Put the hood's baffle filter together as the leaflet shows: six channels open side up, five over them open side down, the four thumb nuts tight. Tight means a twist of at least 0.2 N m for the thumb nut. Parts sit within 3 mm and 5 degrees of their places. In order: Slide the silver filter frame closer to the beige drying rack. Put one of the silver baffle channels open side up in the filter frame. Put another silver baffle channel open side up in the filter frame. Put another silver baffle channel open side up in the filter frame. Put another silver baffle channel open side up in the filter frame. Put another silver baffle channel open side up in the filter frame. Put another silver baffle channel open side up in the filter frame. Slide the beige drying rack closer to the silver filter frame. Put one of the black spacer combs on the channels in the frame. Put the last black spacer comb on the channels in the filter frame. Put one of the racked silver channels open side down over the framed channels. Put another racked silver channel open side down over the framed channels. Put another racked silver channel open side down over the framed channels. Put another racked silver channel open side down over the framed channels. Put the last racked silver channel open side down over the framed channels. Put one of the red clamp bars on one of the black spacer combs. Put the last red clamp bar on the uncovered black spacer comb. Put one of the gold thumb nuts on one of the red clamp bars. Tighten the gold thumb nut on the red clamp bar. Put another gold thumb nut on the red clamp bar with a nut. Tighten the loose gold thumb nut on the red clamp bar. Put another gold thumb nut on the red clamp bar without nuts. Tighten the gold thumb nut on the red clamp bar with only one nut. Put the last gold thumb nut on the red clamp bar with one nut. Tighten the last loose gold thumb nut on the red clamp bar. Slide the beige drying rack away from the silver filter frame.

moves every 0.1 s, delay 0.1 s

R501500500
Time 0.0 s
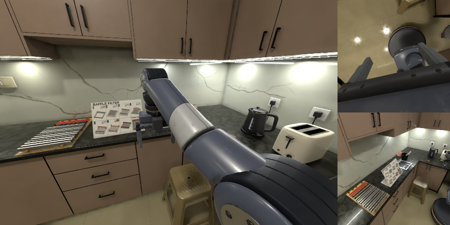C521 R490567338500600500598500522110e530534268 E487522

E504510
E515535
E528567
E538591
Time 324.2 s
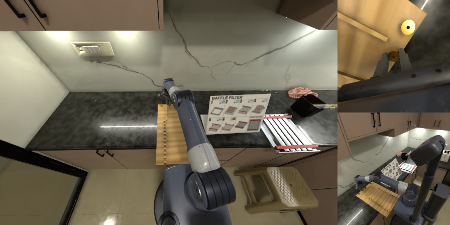C551 R501689425500600500427500568026e519598348 E500552

R501488498
R500494499
hold
R501499499
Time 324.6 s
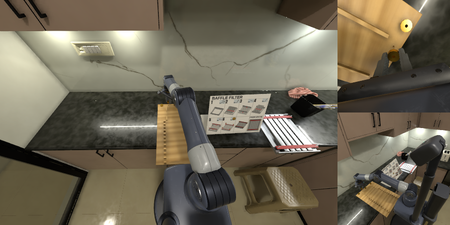C551 R501682425500600500427500568026e519594348 E500552

hold
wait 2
R501499498
R502499498
hold
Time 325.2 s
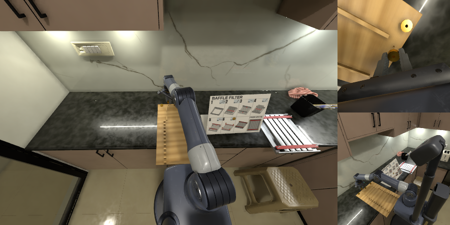C551 R501682425500600500427500568026e519594348 E500552

hold
hold
R507497491500503500500
R514495480500507500500
R523493467501512500500
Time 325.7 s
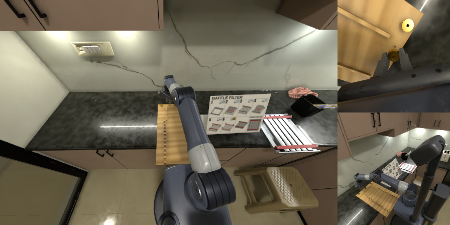C551 R502682423500600499428500569026e520591347 E500552

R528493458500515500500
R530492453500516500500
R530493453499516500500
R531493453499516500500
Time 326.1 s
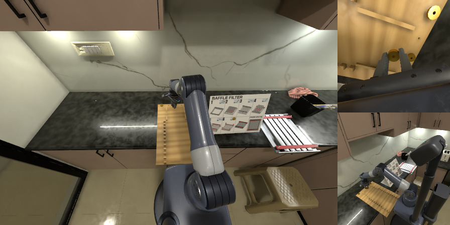C551 R513679407500600501444499583026e526570340 E500552

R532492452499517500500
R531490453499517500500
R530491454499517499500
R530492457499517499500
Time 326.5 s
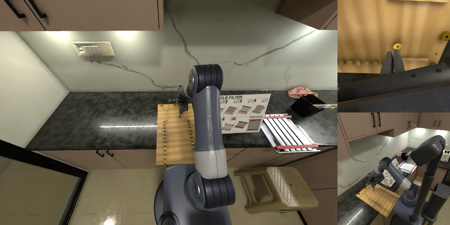C551 R526676387499600500467499594001e533554330 E500552

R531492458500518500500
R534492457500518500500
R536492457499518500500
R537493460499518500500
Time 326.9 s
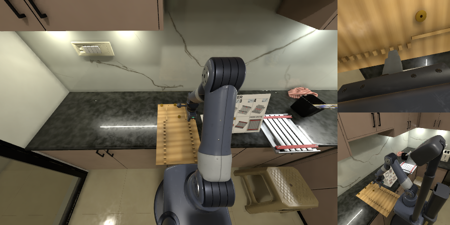C551 R540672368500600501493499600000e540544320 E500552

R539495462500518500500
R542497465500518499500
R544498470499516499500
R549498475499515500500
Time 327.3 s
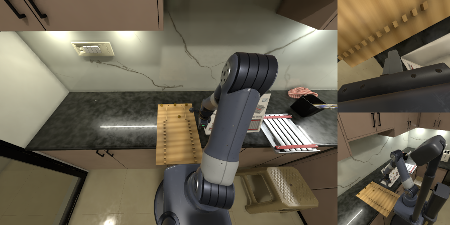C551 R557670352500600501521499598000e549538311 E500552

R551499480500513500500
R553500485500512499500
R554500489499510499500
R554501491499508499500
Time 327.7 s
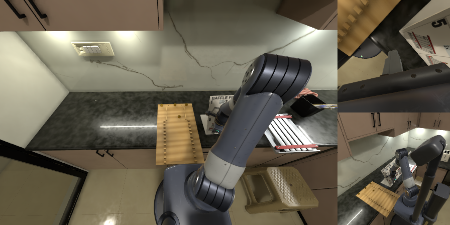C551 R579670343499600501541499591000e561537305 E500552

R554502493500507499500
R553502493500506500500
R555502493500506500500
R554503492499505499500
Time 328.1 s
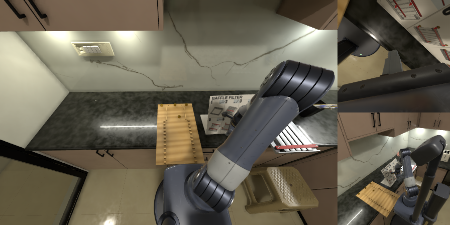C551 R603671339499600501551500586000e574541303 E500552

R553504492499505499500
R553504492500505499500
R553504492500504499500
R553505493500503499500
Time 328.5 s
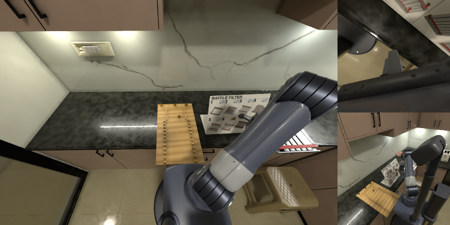C551 R626672336499600500558500581000e587547302 E500552

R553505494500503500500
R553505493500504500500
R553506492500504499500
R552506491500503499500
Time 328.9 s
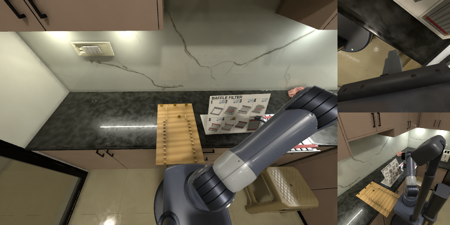C551 R647674333499600500562501579000e599557300 E500552

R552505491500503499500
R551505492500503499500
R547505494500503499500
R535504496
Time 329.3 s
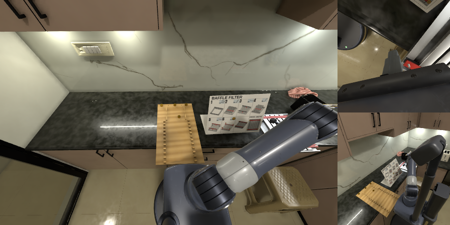C551 R673677329500600500566501575000e611571298 E500552

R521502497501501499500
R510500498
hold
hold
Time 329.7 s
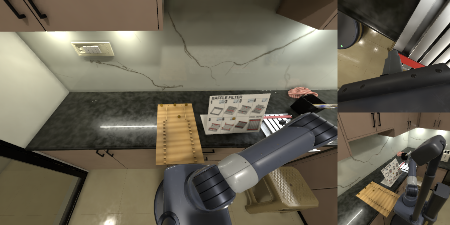C551 R684679328500600500568500574000e616580297 E500552

R499499500
R497498500500500500536
R488497501
R477495502
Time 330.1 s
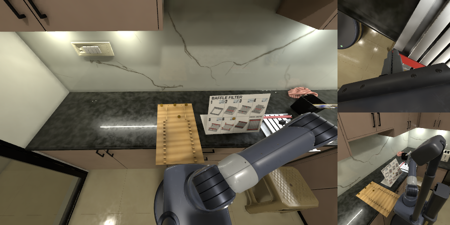C551 R683679328500600500568500574006e616580297 E500552

R463493504
R452492506
R447493507
R445494508
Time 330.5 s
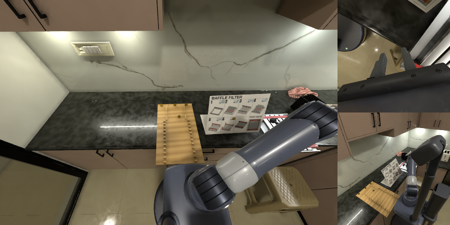C551 R666676330500600500568499574036e609568298 E500552

R445494507500499500500
R446494506
R448494506500498501500
R449494507500497501500
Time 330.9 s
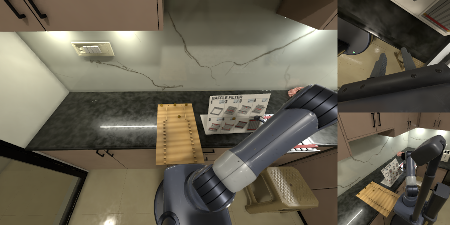C551 R643674333501600500567499574036e596554300 E500552

R448495507500497501500
R448496507500497500500
R447496506500495500500
R444495505500493501500
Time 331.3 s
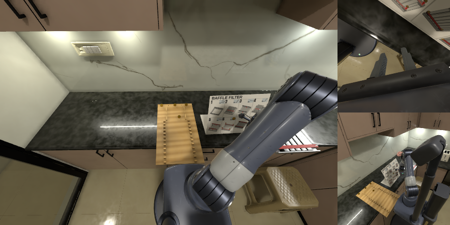C551 R620672336501600500563499578036e585546302 E500552

R445495505500492501500
R447496506500491501500
R447497507500489500500
R448496507500488500500
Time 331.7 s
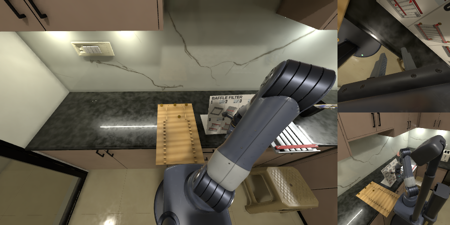C551 R596670339500600500552500585036e572540303 E500552

R447496510500487501500
R448497513500486501500
R448499517500485501500
R450501520500485501500
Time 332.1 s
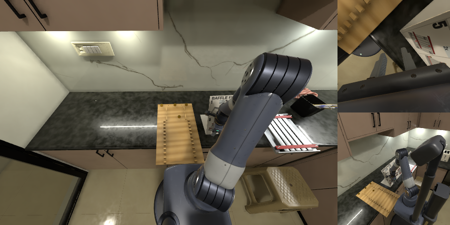C551 R573669344501600500534500594036e559537305 E500552

R452503524500484501500
R454505528500483501500
R456507531500482501500
R458509534501482501500
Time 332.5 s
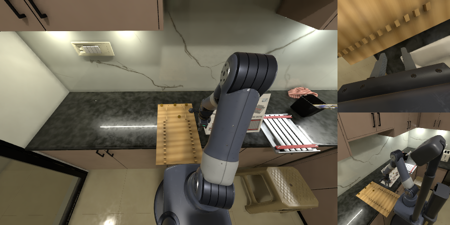C551 R552671355500600500510500600036e548538311 E500552

R462511536501482500500
R466513538500482500500
R469516542500481501500
R473517544501481501500
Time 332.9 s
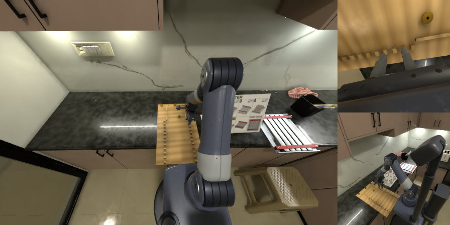C551 R536676371501600500482501598036e538546322 E500552

R476515543501483501500
R479512540500484500500
R486508530500488500500
R491505519501492501500
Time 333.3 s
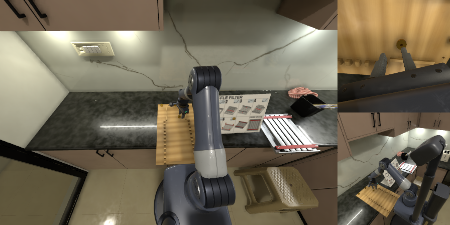C551 R527682387500600499460501591036e532558333 E500552

R497502508
hold
hold
hold
R500506498500499500500
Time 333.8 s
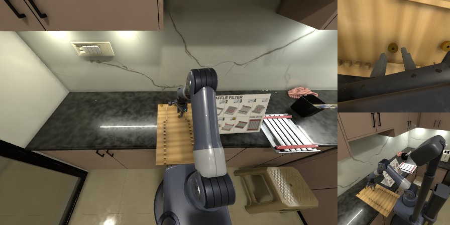C551 R524684392500600500453500588036e531562336 E500552

R499512497500497500500
R498514498
R499513498500499500500
R500511498
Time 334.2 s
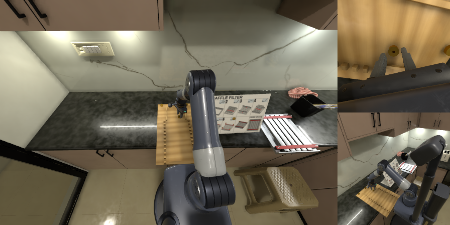C551 R524688392500600500451500587036e530565337 E500552

R500509498
R500505499
hold
hold
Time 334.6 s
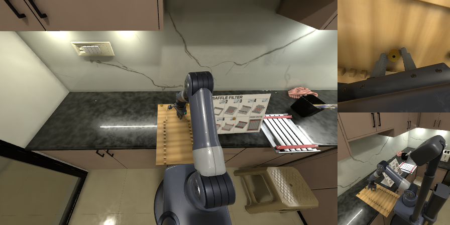C551 R523692391500600500451500587036e530567339 E500552

R501499499500500500464
hold
hold
hold
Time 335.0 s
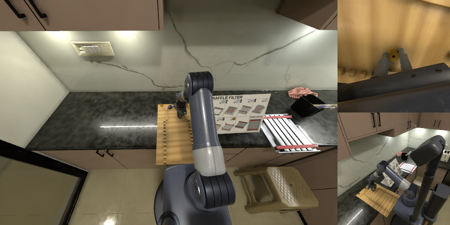C551 R523692392500600500451500587026e530567339 E500552

hold
R500494499
R500487498
R501480499
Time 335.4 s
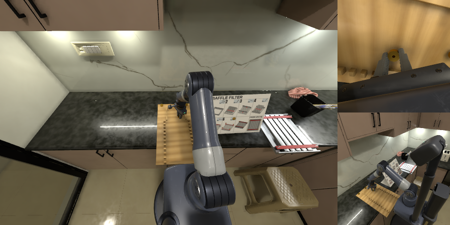C551 R523691391500600500451500587025e530567339 E500552

R501476500
R501481500
R501488499
R501494499
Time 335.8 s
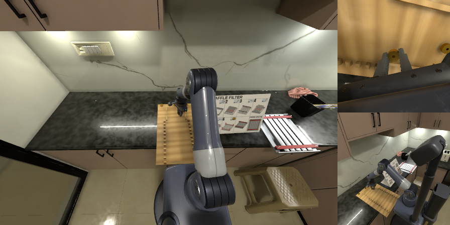C551 R524683391500600500451500587025e531562335 E500552

hold
R500499499
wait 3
R505496489501503500500
R510492478501508500500
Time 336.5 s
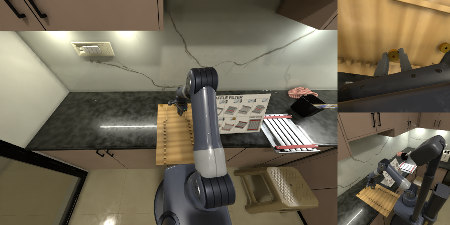C551 R523682391500600500451500587025e531561335 E500552

R519488467500513500500
R526486459499517500500
R530486457500518500500
R531487458500518500500
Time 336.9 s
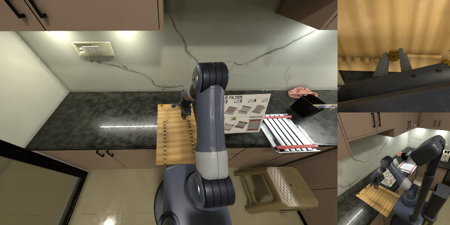C551 R531677378500600500467500594025e535551327 E500552

R534488457499518500500
R536489458499517500500
R538491462500516500500
R542493466500516499500
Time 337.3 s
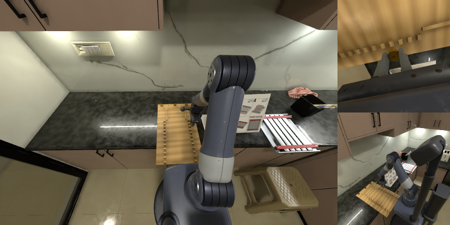C551 R545672360499600500494500600025e543541316 E500552

R545494471499515499500
R548495475499513500500
R551497480500510500500
R553498484500508499500
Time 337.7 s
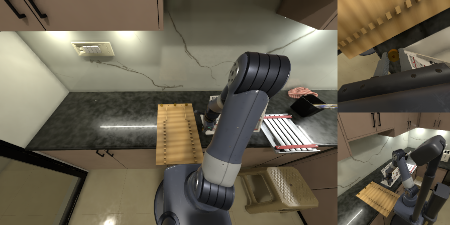C551 R565670347499600500516500599025e553537308 E500552

R553499488500506499500
R552501490499505499500
R552502491499504499500
R553502493500503499500
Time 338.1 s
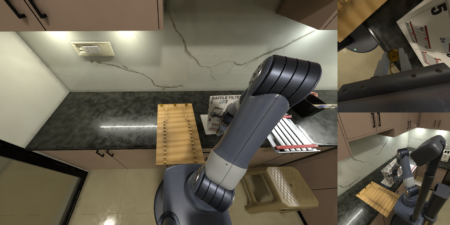C551 R587669342499600500527500596025e565538304 E500552

R553502493500503500500
R553501493500504500500
R554502492500505499500
R553503492500505499500
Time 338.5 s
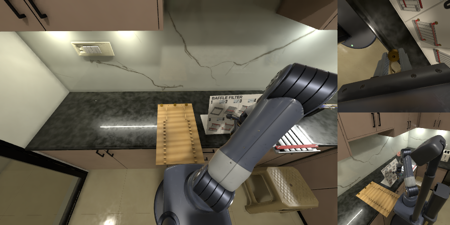C551 R610670338499600500532500595025e578542302 E500552

R553503492500505499500
R553502492500506499500
R553503492500507499500
R552504493500508500500
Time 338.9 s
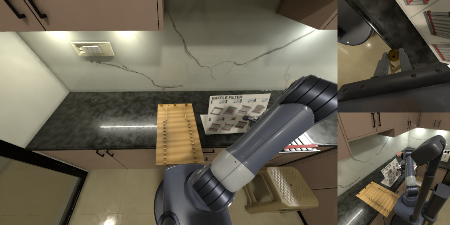C551 R631672335500600500539500592025e590549301 E500552

R551504493500508500500
R551505492500509499500
R552506491500510499500
R553506491500510499500
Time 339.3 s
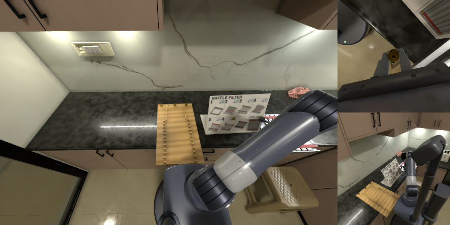C551 R657674332500600500552500586025e602560299 E500552

R551506492500510499500
R545506494500510500500
R533505495500508500500
R520503496500505499500
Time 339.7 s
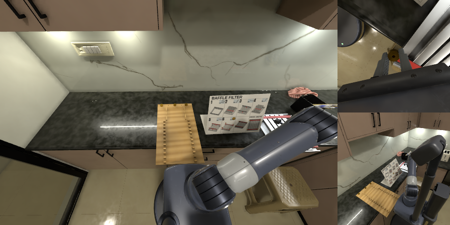C551 R677677329500600500563500578025e613575297 E500552

R508500498
R502499500
hold
hold
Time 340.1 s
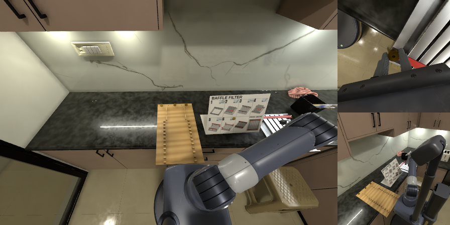C551 R684678327500600500568500574025e616580296 E500552

hold
hold
R498499500
R497499500
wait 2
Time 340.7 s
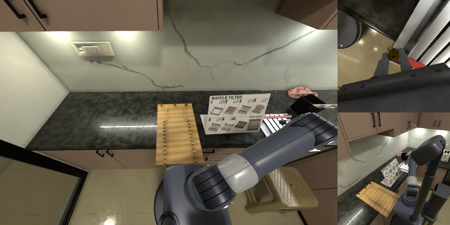C551 R684678328500600500567500574025e616580297 E500552

hold
R503501496
R506503492
R507504490500501500500
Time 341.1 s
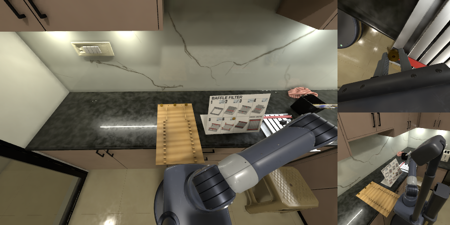C551 R685679327500600500567500574025e616580296 E500552

R507503492
R504501495
R500500498
hold
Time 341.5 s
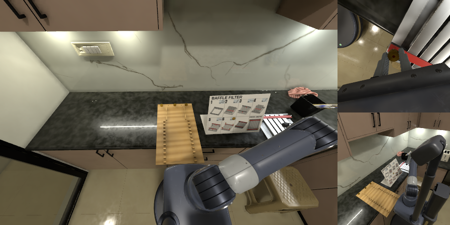C551 R688680324500600500568500573025e618583295 E500552

hold
R499500500
hold
R499502499
R499503499
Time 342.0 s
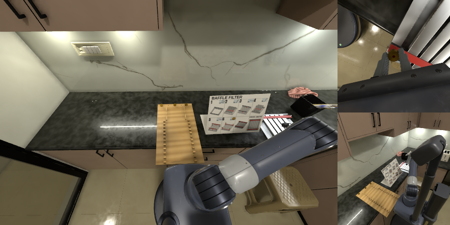C551 R688680324500600500568500573025e618583295 E500552

R499505499
R499505500
R499503500
hold
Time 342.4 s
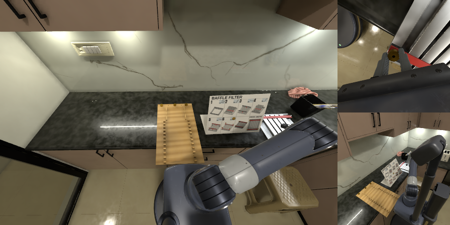C551 R687683324500600500568500573025e618584295 E500552

hold
R499501499
R499504499500503500500
R499503499500522500500
R499502499500543500500
